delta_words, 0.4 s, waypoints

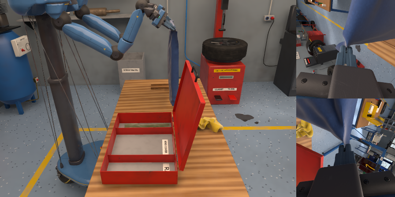R 139 250 1410, 81 59 -2, 56 -75 36, 2. L 148 250 1748, 81 59 -2, -59 81 2, 2. Base. Camera 834, -2 45 89, 100 4 0

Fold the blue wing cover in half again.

R right 23 near 1 tipnear 11 ccw 8 open 1 L right 26 down 1 near 1 tipaway 0 open 2 B500500500
